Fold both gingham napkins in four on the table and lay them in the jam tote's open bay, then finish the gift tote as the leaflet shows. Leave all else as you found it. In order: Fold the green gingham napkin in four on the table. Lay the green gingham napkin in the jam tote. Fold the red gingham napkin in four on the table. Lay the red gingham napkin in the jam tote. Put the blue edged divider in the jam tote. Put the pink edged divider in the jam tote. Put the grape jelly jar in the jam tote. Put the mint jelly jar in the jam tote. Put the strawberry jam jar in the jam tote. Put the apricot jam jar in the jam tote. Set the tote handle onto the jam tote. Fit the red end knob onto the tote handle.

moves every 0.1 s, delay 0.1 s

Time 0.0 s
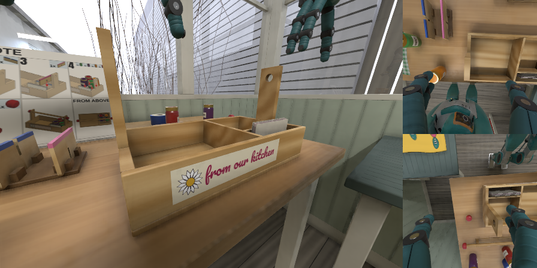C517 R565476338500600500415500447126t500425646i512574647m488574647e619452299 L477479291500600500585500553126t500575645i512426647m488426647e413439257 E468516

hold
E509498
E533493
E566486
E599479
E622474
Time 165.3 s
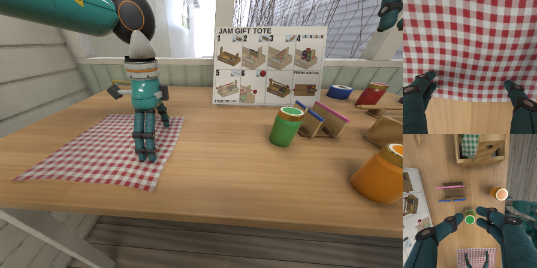C534 R576491318500600500491500400022t500480646i512519647m488519647e615446256 L472550322500600500508500600125t500572646i512430647m488430647e407474287 E505535

L522503498m500501500
L522502498
L522502498
L522503498i500500501m500501500
L522503498t500498500i500499500
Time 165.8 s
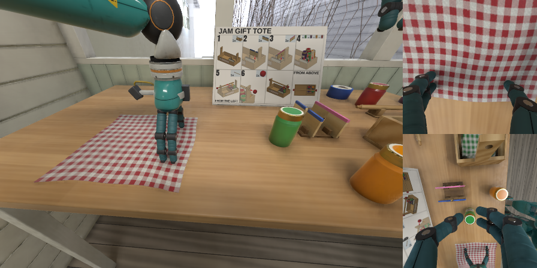C534 R576491318500600500491500400022t500480646i512519647m488519647e615446256 L483550321500600500508500600124t500572646i512431647m488430647e416475290 E505535

L522502498
L522503497
L523503498
L523502498
L522502498
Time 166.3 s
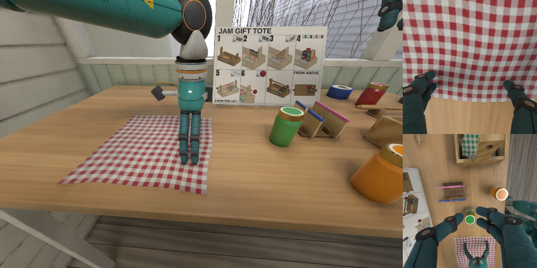C534 R576491318500600500491500400022t500480646i512519647m488519647e615446256 L495550320500600500508500600125t500571645i512429646m488430646e427477292 E505535

L522503498i500501500
L522503498
L522502497
L522502497t500499501i500501501
L522503498i500501501
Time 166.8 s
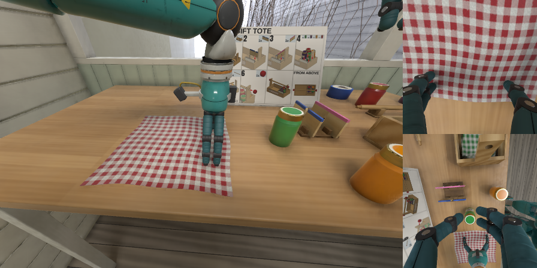C534 R576491318500600500491500400022t500480646i512519647m488519647e615446256 L507550319500600500508500600124t500571645i512429646m488430646e437477293 E505535

L522503498t500499501
L522503498
L521503498
L519503498
L516503498i500502500m500500501
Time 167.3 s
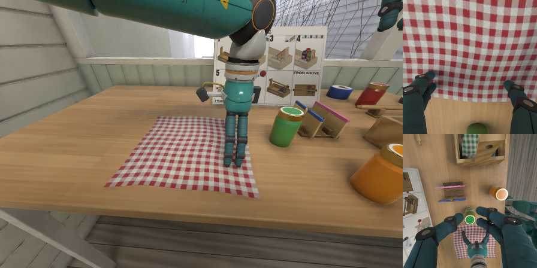C534 R576491318500600500491500400022t500480646i512519647m488519647e615446256 L518550318500600500508500600125t500572646i512429647m488430646e449478292 E505535

L512503498
L508503499
Lm500501500
hold
hold
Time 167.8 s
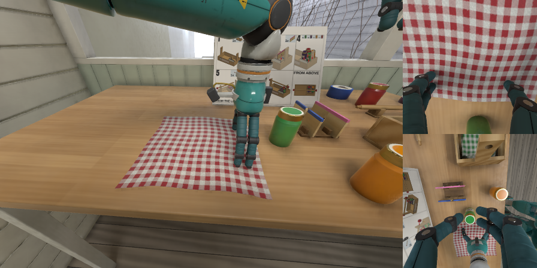C534 R576491318500600500491500400022t500480646i512519647m488519647e615446256 L522550318500600500508500600125t500572646i512430647m488429647e454478291 E505535

R497502503 L499495500t500498501i500502501
R494504506 L498487500t500494502i500505502m500504502
R489506509500499500500 L497481502t500492502i500507502m500506502
R485509510 L494480504t500496501i500504501m500503501
R481512512e487502514 L488483507t500498498i500501499m500504499
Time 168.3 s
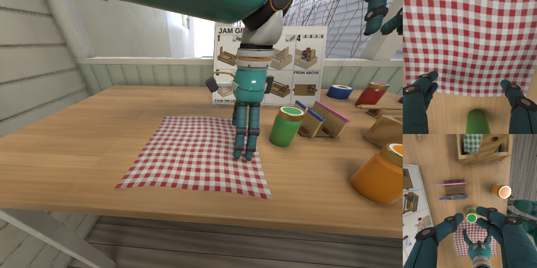C534 R572493321500600500492500400022t500480646i512519647m488519647e613447258 L521544318500600500508500600114t500565648i512436648m488433648e452475292 E505535

R478514514 L481486511t500494497i500504498m500508498
R475515516 L474490515t500493498i500508498m500508498
R473516516 L469490518t500492499i500509499m500510499
R473518516 L464492520t500493500i500511500m500512500
R474519516 L462492521t500494500i500512500m500513500
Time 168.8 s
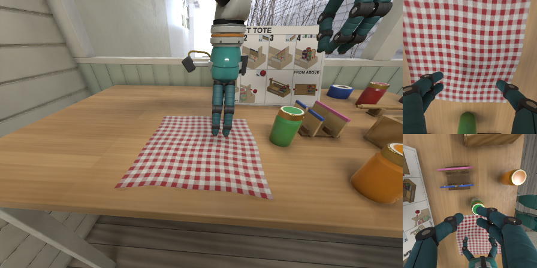C534 R559500329500600500492500400022t500480646i512519647m488519647e603449267 L508537326500600500508500600094t500556645i512445646m488445646e443471294 E505535

R475519515 L462493521t500494500i500512500m500512500
R475519514 L463495521t500493500i500512500m500512500
R477520514 L467498520t500493500i500512500m500512500
R478521514 L472499519t500492500i500512500m500512500
R479524513 L476501517t500491500i500505500m500505500
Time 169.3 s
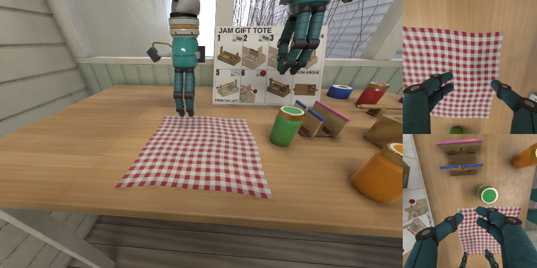C534 R546511337500600500492500400022t500480646i512519647m488519647e591455276 L489534337500600500508500600066t500546645i512463647m488464647e429469294 E505535

R480526512 L479503516t500491500i500505500m500505500
R481528511 L481506515t500488500i500505500m500505500
R481529511 L482507515t500488500i500505500m500505500
R482531510 L483509514t500488500i500505500m500505500
R483532509 L484510513t500493500i500505500m500505500
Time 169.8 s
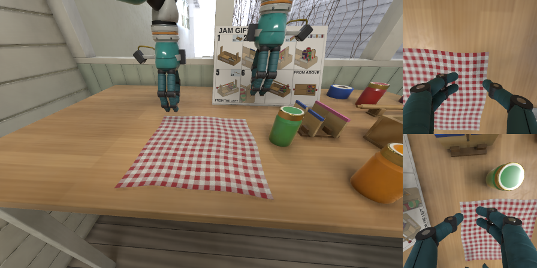C534 R535526344500600500492500400022t500480646i512519647m488519647e578463281 L478536346500600499508501600041t500530646i512472647m488472647e426470293 E505535

R486531508 L487511511t500495500i500505500m500505500
R488527507 L491511510t500495500i500505500m500505500
R492521505 L494509508t500495500i500505500m500505500
R495516504 L495507506t500498500i500502500m500501500
R498509502 L497504503t500495498i500504499m500504499
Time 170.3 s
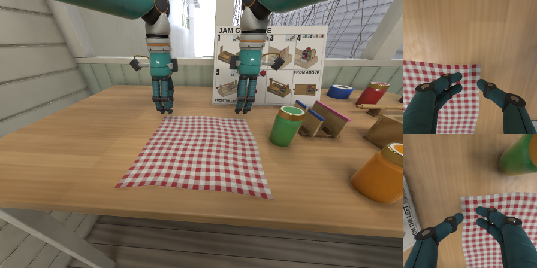C534 R528540347500600500492500400022t500480646i512519647m488519647e566471283 L472541351500600500508500600025t500521645i512479647m488479647e427472293 E505535

Lt500498500i500501500m500501500
Lt500496499i500503499m500503499
Lt500502501i500499501m500499501
R500501500 L500502500i500500501m500500501
R500506499 L501506500
R500511498 L502511499i500501500
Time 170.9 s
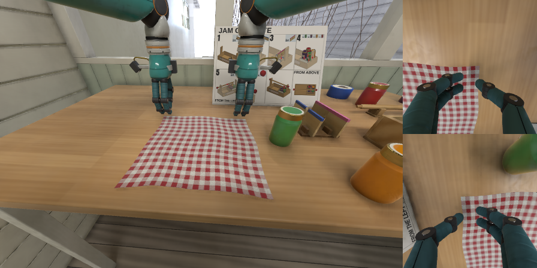C534 R528542348500600500492500400022t500480646i512519647m488519647e565473283 L471542352500600500508500600022t500519645i512480647m488481647e427473293 E505535

R499514498 L502513499
R499512498 L502512499
R500507499 L501507499501500500500
R500502500
hold
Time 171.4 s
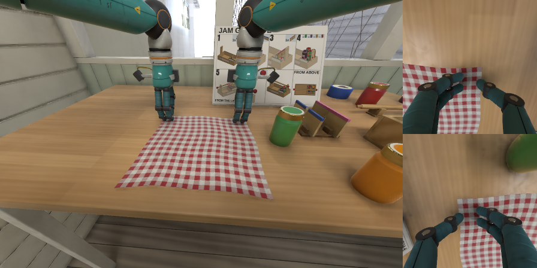C534 R528547347500600500492500400022t500480646i512519647m488519647e565476283 L472548351500600500508500600022t500520645i512481647m488481647e428476293 E505535

hold
hold
R500501500 L500501500
R500502500 L500502500
R500503500 L500503500
R500503500 L500503500
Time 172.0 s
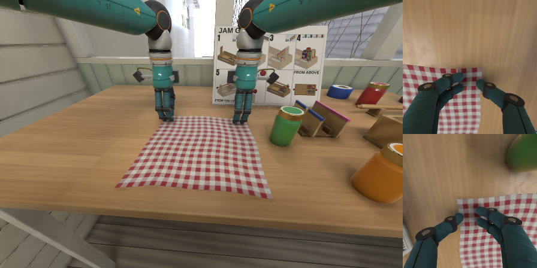C534 R528548347500600500492500400022t500480646i512519647m488519647e565476283 L472548351500600500508500600022t500520645i512481647m488481647e428476293 E505535

R500503500 L500503500
R500503500 L500503500
R500503500 L500504500
R500504500
hold
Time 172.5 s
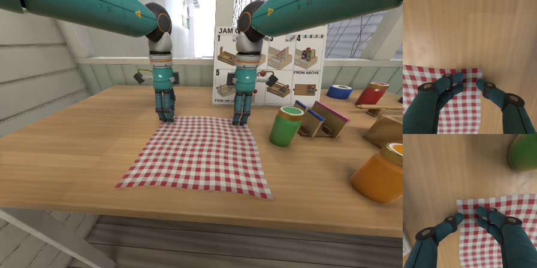C534 R528549347500600500492500400022t500480646i512519647m488519647e564477283 L472549351500600500508500600022t500520645i512481647m488481647e428477293 E505535

R500504500 Lm500499500
Ri500501500
Lm500499500
Rt500499500 Li500499500
hold
Rt500504500i500496500m500496500 Lt500496500i500503500m500503500
Rt500505500m500495500 Lt500495500m500504500
R501502501i500496500m500495500 L500502501t500495500i500504501
Rt500505500i500496500m500495500 L500502500t500495500i500504501m500504501
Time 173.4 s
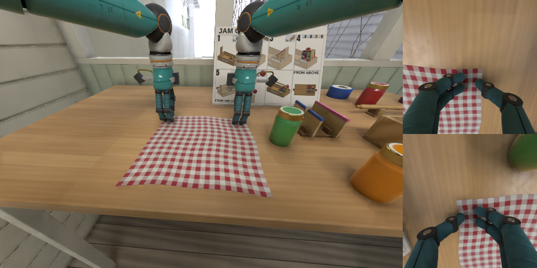C534 R528549347500600500492500400015t500483645i512516646m488515646e564477283 L472549352500600501508499600016t500517646i512484646m488484646e428477293 E505535

Rt500504500i500496500m500495500 Lt500495500i500504501m500504501
Rt500504500i500496500m500495500 Lt500495500i500504500m500504500
R500502500t500504500i500496500m500495500 Lt500495500i500505500m500505500
Rt500504500i500496500m500495500 Lt500495500i500505500m500505500
Rt500504500i500496500m500495500 Lt500495500i500504500m500505500
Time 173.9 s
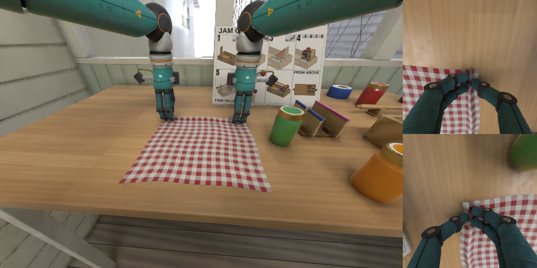C534 R528549347500600500492500400004t500489645i512511646m488509647e564477283 L473549351500600501508499600003t500510646i512490646m488490646e428477293 E505535

Rt500504500i500496500m500495500 Lt500495500i500505500m500505500
Rt500504500i500496500m500495500 Lt500495500i500505500m500505500
R501503500t500504500i500496500m500495500 Lt500494500i500505500m500505500
Rt500505500i500495500m500495500 L500504499t500498499i500506499m500506499
Rt500505500i500495500 Lt500494497i500504498m500504498
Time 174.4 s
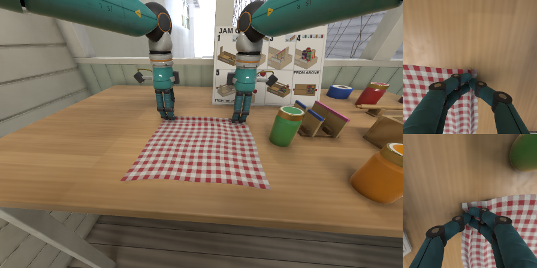C534 R528549347500600500492500400000t500493646i512506647m488504647e564477283 L473549352500600501508499600000t500507647i512494648m488494648e428477293 E505535

Rt500501499i500499499m500498499 Lt500490496i500507497m500507497
R501504500t500505497i500496498m500495498 Lt500487494i500508496m500508496
Rt500509496i500493497m500492497 Lt500488495i500508497
Rm500492497
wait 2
R501501499 L499502498
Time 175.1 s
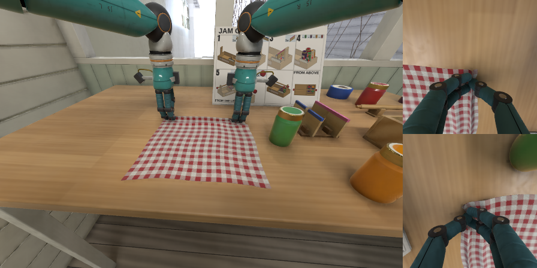C534 R528549347500600500492500400000t500496646i512503646m488501647e564477283 L473549352500600501508499600000t500506647i512495647m488495647e428477293 E505535

R500498497 L499499496
R500492495 L499494495499500500500
R499487493 L499487494
R499485491499501500500 L500484492
R499488491 L500487491499500500500
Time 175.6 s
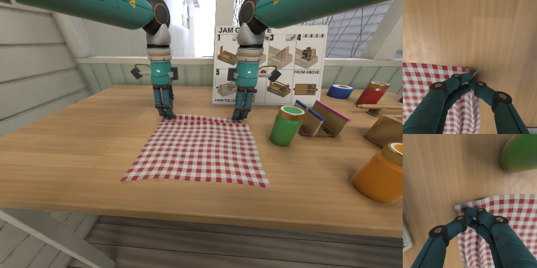C534 R527545344500600500492500400000t500497645i512501646m488501647e568475283 L472545349500600500508500600000t500506647i512495647m488495647e425475292 E505535

R500491494 L500491493
R500495496 L499494496
R500498498t500498500i500503501m500503500
hold
Rt500498500
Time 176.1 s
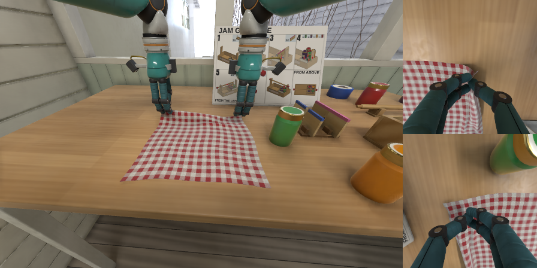C534 R527541342500600500491500400000t500497645i512502646m488502647e571472282 L472541347500600500508500600000t500506647i512495647m488495647e422472292 E505535

Rm500502500
Rt500499500i500501500m500501500
Rt500501500i500500499m500500499
Rt500502499i500499499m500499499
Rt500502499 L500502499
Rt500502499i500498500m500498499
Rt500503499 L500501500
Rt500502499
Rt500501499i500499499
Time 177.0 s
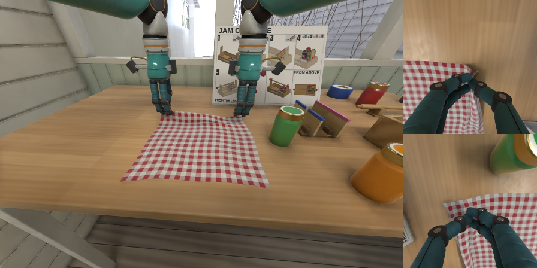C534 R527541342500600499491499400000t500497645i512502646m488503646e571472282 L472541346500600500508500600000t500506647i512495647m488495647e422472292 E505535

Rt500501500i500499500m500499500
Rt500502499i500499499
Rm500498499
Rt500501500i500499500m500499500
Rt500502499m500499499
Rt500501499
Rt500500499i500500499m500499500
Rt500501500i500499500m500499500
Rt500503499i500498499m500498499
hold
Rt500501500i500499500m500499500
Rm500499500
hold
Rt500499500i500501500m500501500
hold
hold
Rt500502499i500499499m500499499
Rm500498499
Rt500503499i500498499
Rm500497499
Rm500498499
Rt500502499
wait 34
R499500502
R499500505t500501500i500499500m500499500
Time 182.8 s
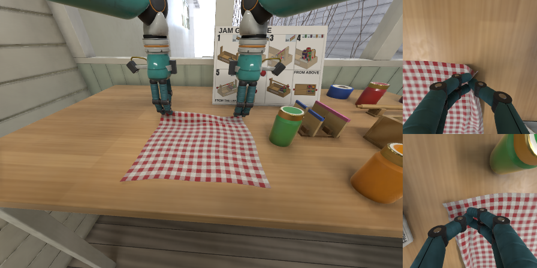C534 R527541342500600499491499400000t500497645i512503646m488503646e571472282 L472541346500600499508501600000t500506647i512495647m488495647e422472292 E505535

R498500509t500494500i500506500m500506500
R497501512501500500500t500495501i500505501m500505501
R497502511t500486501i500513501m500513501
R498502508t500495501i500505501m500505501
R499503505t500489500i500510500m500510500
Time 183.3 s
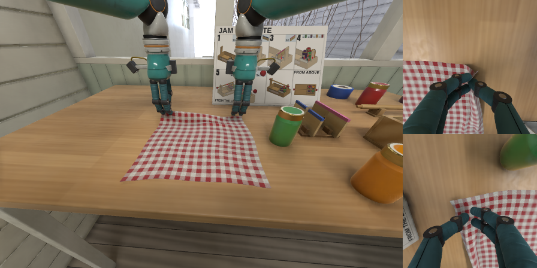C534 R526542347500600500491500400006t500488646i512511647m488511647e565473283 L472542346500600499508501600000t500506647i512495647m488495647e422472292 E505535

R499505503t500491500i500509500m500509500
R499509502
R499511502
R499509501
R500506500
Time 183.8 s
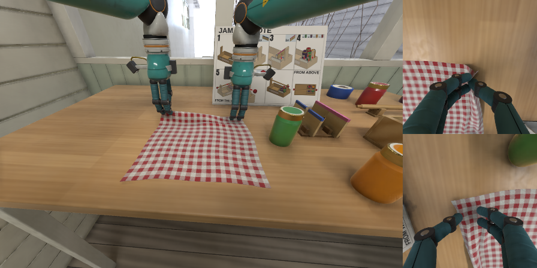C534 R526546348500600500491500400025t500478646i512520647m488521647e561475283 L472542346500600499508501600000t500506647i512495647m488495647e422472292 E505535

R500503500
hold
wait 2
R500502500
R500503500
R500503500
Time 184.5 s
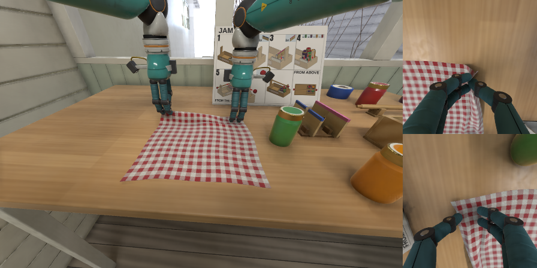C534 R526547348500600500491500400026t500478646i512521647m488521647e560476283 L472541346500600500508500600000t500506647i512495647m488495647e422472292 E505535

R500502500
R500503500
R500503500
R500503500
R500503500
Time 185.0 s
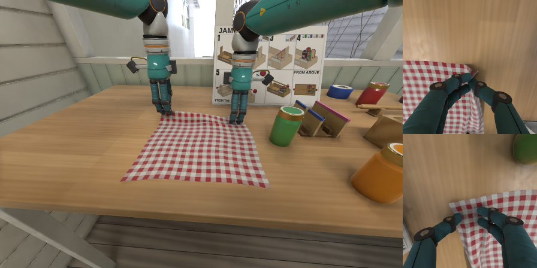C534 R526549348500600500491500400026t500478646i512521647m488521647e560477283 L472542346500600499508501600000t500506647i512495647m488495647e422472292 E505535

R500504500
hold
hold
hold
hold
R500503500t500504500i500496500m500496500
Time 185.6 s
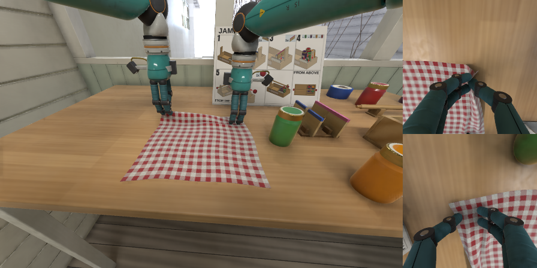C534 R526549348500600500491500400026t500478645i512521646m488521647e559477283 L472542346500600499508501600000t500506647i512495647m488495647e422473292 E505535

Rt500505500i500495500m500495500
R500502500t500505500m500495500
Rt500505500i500496500m500495500
R501502500t500505500i500496500m500495500
Rt500504500i500496500m500495500
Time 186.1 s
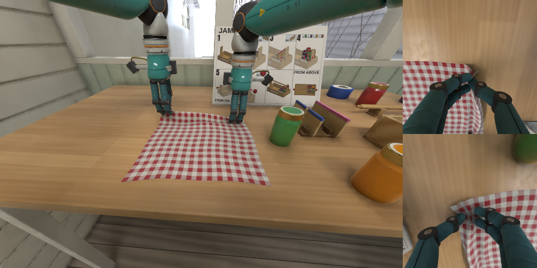C534 R525549348500600500491500400014t500484645i512515646m488515646e559477283 L472542346500600499508501600000t500506647i512495647m488495647e422472292 E505535

Rt500504500i500496500m500495500
Rt500504500i500496500m500495500
Rt500504500i500496500m500495500
R500503500t500504500i500496500m500495500
Rt500504500i500496500m500495500
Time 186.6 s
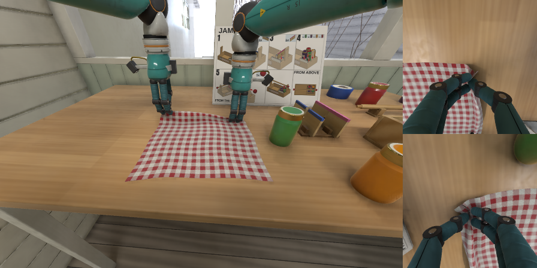C534 R526549349500600500491500400001t500490645i512510646m488508647e559477283 L472541346500600500508500600000t500506647i512495647m488495647e422472292 E505535

Rt500504500i500495500m500495500
R501503499t500505500i500495500m500495500
Rt500500499i500494500m500494500
Rt500500499i500493499
Rt500504498i500497498m500497498
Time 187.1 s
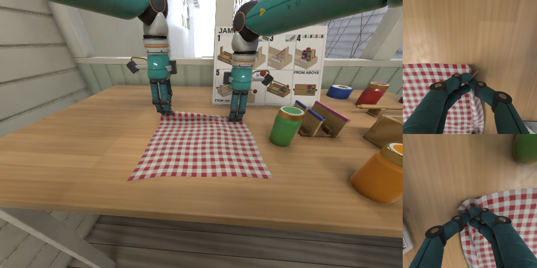C534 R525549348500600500491500400000t500491646i512506648m488504648e560477283 L472542346500600499508500600000t500506647i512495647m488495647e422472292 E505535

Rt500509497i500496497m500496497
Rt500512496i500494497m500494497
Ri500494497m500493497
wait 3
R501501498 L500499500
R501497496 L500498499
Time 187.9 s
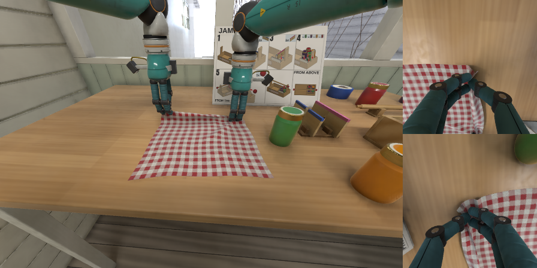C534 R525549349500600501491501400000t500493646i512505647m488504647e560477283 L472542346500600499508501600000t500506647i512495647m488495647e422472292 E505535

R502492495 L500496498
R502488494 L500495497
R501485492 L500494496500501500500
R501484490499499499500 L499493495
R501484490 L499492494
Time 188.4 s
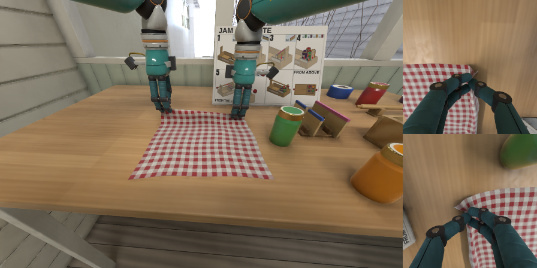C534 R526543345500600500491500400000t500493646i512505647m488504647e566474283 L472539345500600500509500600000t500506647i512495647m488495647e421471292 E505535

R500485489 L499492493
R501484489 L499491492
R501485488 L500489490
R500486488 L500489489
R500486487 L498488488
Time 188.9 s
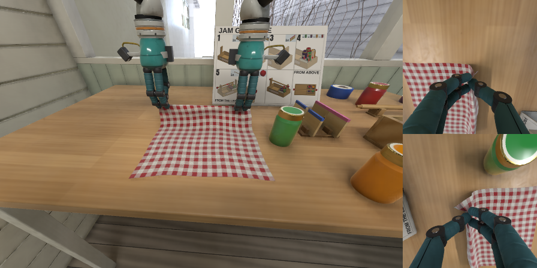C534 R526535339501600500492500400000t500493646i512505647m488504647e573468282 L472533340500600500509500600000t500506647i512495647m488495647e417468291 E505535

R500486487 L498487486
R500486487 L499487485
R500488488 L499488486
R500490489 L498489488
R500493491 L499491490
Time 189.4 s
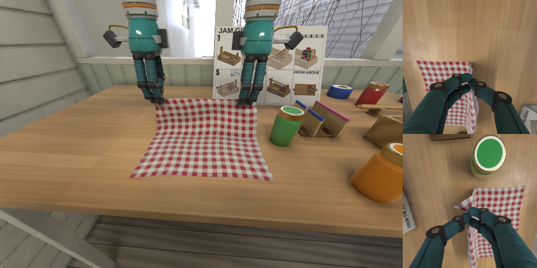C534 R526527332501600500492500400000t500493646i512505647m488504647e579464281 L471526333500600500509500600000t500506647i512495647m488495647e411464290 E505535

R500495493 L499493493
hold
hold
R500500500 L500500500
hold
hold
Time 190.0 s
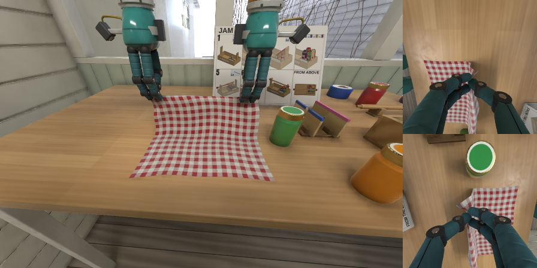C534 R526525330501600500492500400000t500493646i512505647m488504647e581462280 L471524330500600500509500600000t500506647i512495647m488495647e409462289 E505535

hold
R501502498 L500503498500499500500
R501503496 L500505496
R501505493500499501500 L500507494500499500500
R501506491500498501500 L500508492500498500500
R502508489500498500500 L500510489500497500500
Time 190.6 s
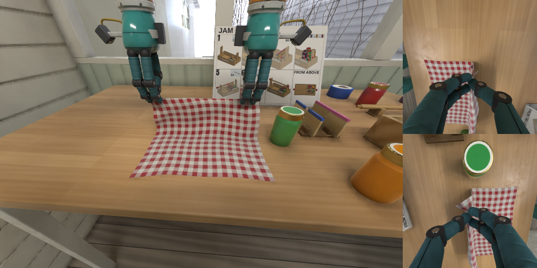C534 R526526328500600500492500400000t500493646i512505647m488504647e583463280 L471525329500600500508500600000t500506647i512495647m488495647e408463288 E505535

R503509488500498500500 L499511488500497500500
R502510488501498500500 L499512488500498500500
R501510488502499500500 L500512488501498500500
R500511487503499500500 L500512487503499500500
R500512487504499500500 L500511486504500500500
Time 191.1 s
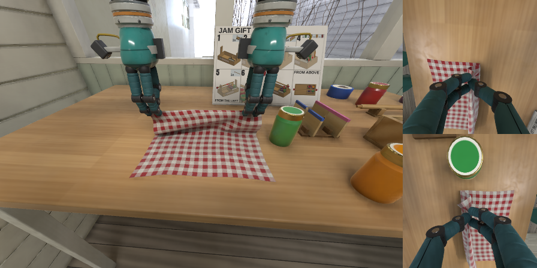C534 R527531322500600501496501400000t500493646i512505647m488504647e588465278 L471531323500600501503499600000t500506647i512495647m488495647e405466287 E505535

R500512487504500500500 L500511487504500500500
R500512487504501500500 L499512487504500500500
R500511487504500500500 L499512487505500500500
R499510487505500500500 L499510486505500500500
R499510486505500500500 L499509485505500500500
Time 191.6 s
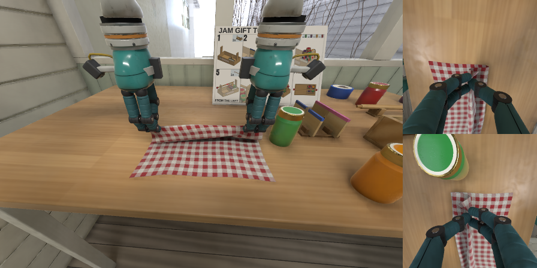C534 R527537315500600509497509400000t500493646i512505647m488504647e593468275 L471538315500600509503491600000t500506647i512495647m488495647e401468285 E505535

R500509486505500500500 L500509485505500499500
R500508487505500500500 L500508487505500499500
R500506488504500500500 L499506489504500500500
R500505490503500500500 L499505491503500500500
R500503493502500500500 L500504493502500500500
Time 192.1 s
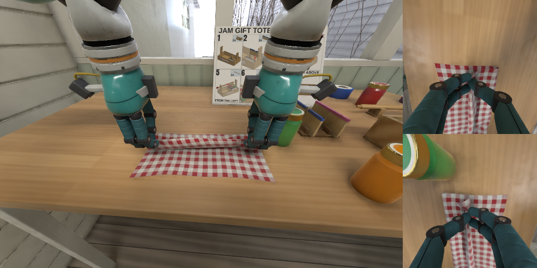C534 R526542308500598519496519402000t500493646i512505647m488504647e596470273 L471542308501598518503482598000t500506647i512495647m488495647e398471283 E505535

R501502496 L500502496
R501501499
hold
hold
R500502497503500499500 L499502496503500500500
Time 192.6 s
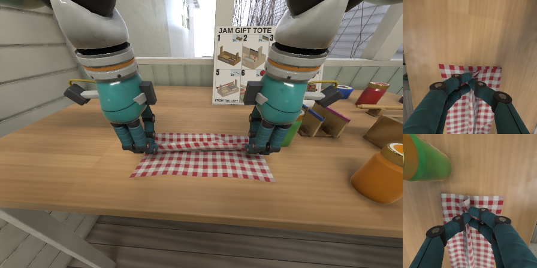C534 R527543306500598520496520402000t500493646i512505647m488504647e597471273 L471543306501598520503480598000t500506647i512495647m488495647e398472283 E505535

R499504493506500499500 L498505492506500501500
R498505491506500499500 L499506490506500501500
R499505492506500499500 L500505490506500500500
R499506492506500500500 L500505490506500500500
R498505493506500500500 L499505491506500500500e500504501
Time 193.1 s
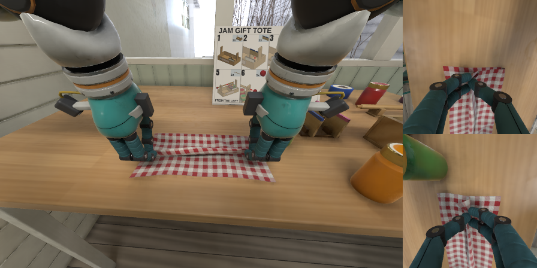C534 R526545303501596529497529404000t500493646i512505647m488504647e597472273 L471545303501596529504471596000t500506647i512495647m488495647e397474283 E505535

R499502496 L500504495504500500500e501501501
R500501498 L500501499
R500499500501500500500
hold
hold
